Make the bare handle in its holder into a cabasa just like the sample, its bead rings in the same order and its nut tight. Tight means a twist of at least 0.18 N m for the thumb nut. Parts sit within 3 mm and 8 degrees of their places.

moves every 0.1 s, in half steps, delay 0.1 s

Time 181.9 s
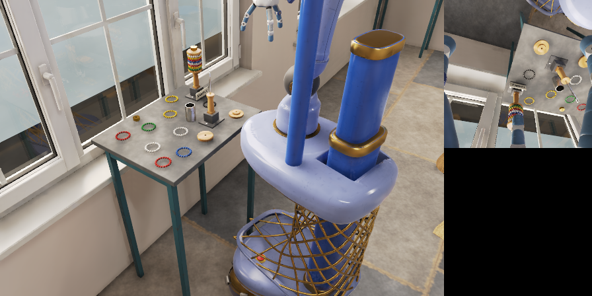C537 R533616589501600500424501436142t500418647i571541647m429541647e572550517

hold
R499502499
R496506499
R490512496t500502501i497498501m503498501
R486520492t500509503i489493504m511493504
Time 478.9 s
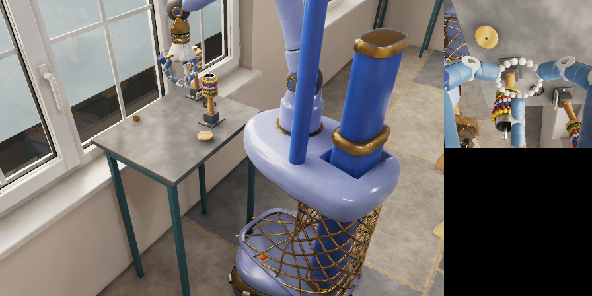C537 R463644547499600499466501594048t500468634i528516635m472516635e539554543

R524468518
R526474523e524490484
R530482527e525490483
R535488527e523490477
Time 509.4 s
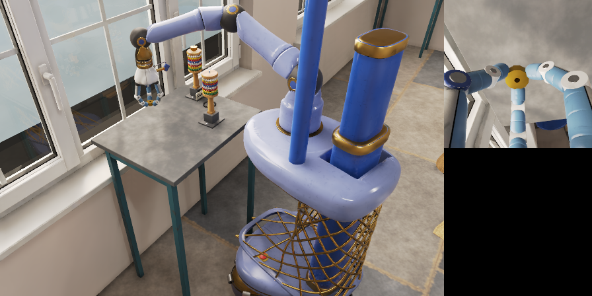C537 R428672565500600501524501403022t500480646i516509645m484509645e508598577

R545458497499484499500
R547456498499484499500
R548456500499484499500
R547456498500484497500
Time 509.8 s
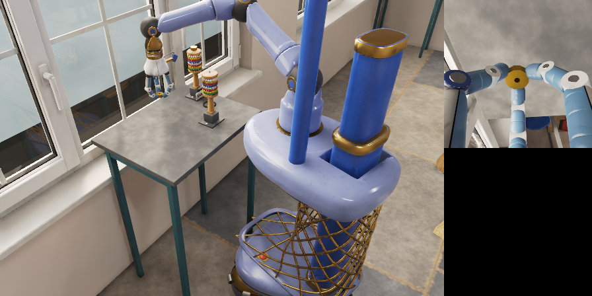C537 R437664565500600501534501406022t500480646i516509645m484509645e518590580

R547458498500482497500
R547456498499482499500e544478510
R544454498499482499500i488494494e542480508
R542454497499482499500e541478504
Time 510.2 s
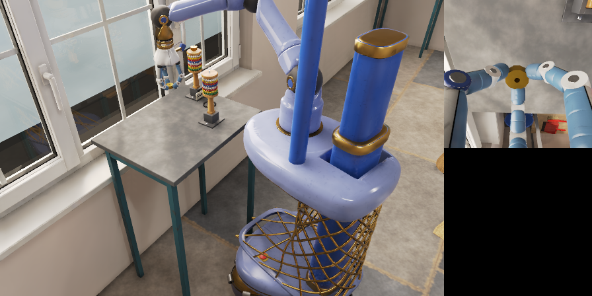C537 R447655565500600501546501411022t500480646i516509645m484509645e528584582

R540452497499482499500e540478500
R538450498499480499500e537480500
R537450497499480499500e535482498
R535452498499480499500e534484497
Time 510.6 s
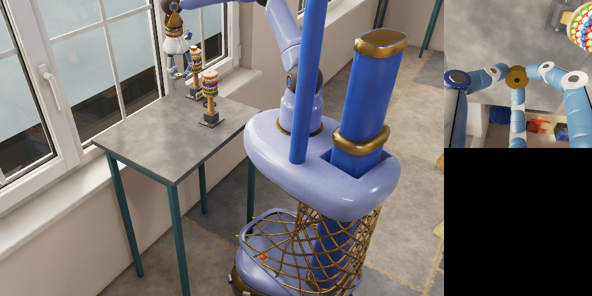C537 R456644564500600501559501419022t500480646i516510645m484509645e537579582

R537456500501482499500e533486498
R538464498501486499500
R540474497499488499500
R542482497499490499500
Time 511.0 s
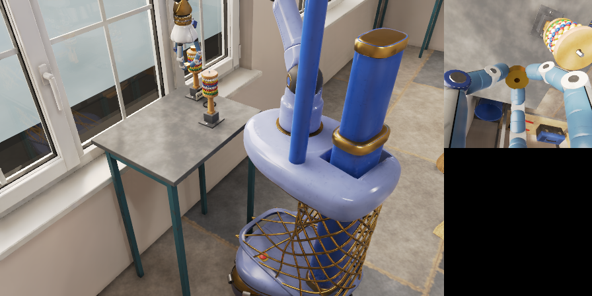C537 R464635564500600501568501427022t500480646i516510645m484509645e545576582

R545490497
R547496498
R544502498
R540506497
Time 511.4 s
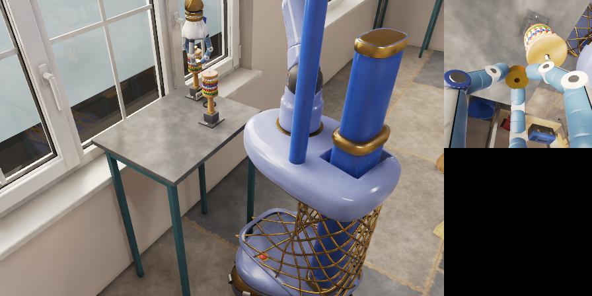C537 R474634563499600501571501429022t500480646i516510645m484509645e555575582

R534506497
R527506498
R518508499
R513510499
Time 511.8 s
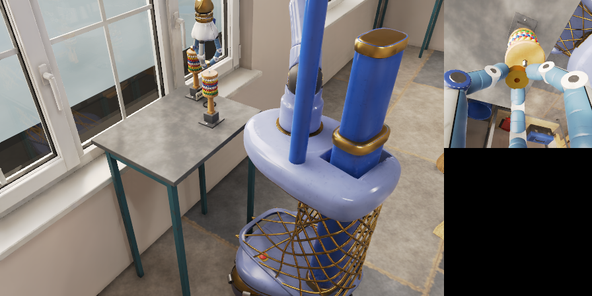C537 R481635563500600501570501429022t500480646i516510645m484509645e561575582

R506510500
R501506501
R500504500
hold
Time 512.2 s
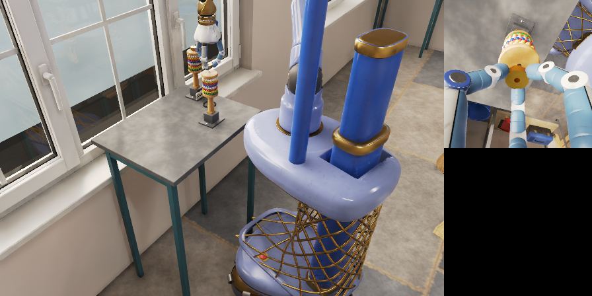C537 R482637563500600501570500429022t500480646i516510645m484509645e561576583

hold
R500500500
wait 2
R503502500
hold
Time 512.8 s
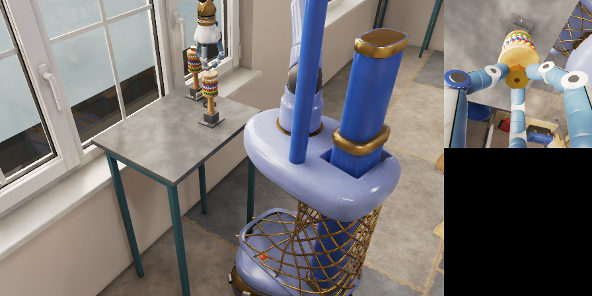C537 R482638563500600501570500429022t500480646i516510645m484509645e561576583

R503502500
R503502500
R501502499
Ri489493494
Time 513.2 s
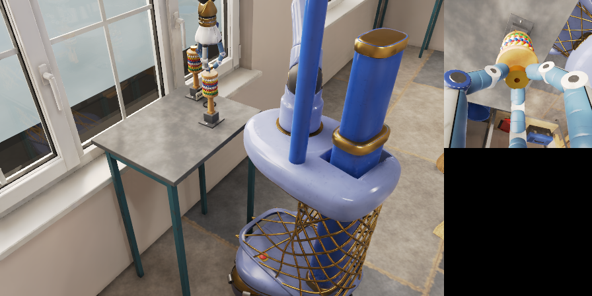C537 R482638563500600501570500429022t500480646i516510645m484509645e562576583

R500500500
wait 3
R500500500
R500502500
hold
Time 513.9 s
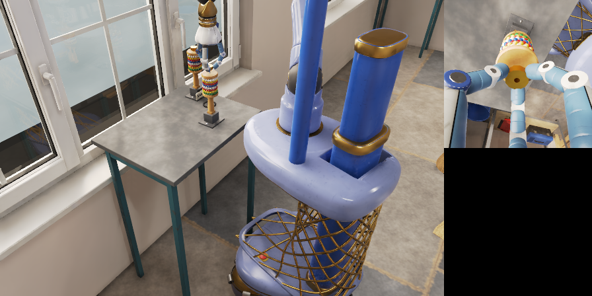C537 R482639563500600501570500429022t500480646i516509645m484509645e562576583

R500502500
R500502500
R500502500
hold
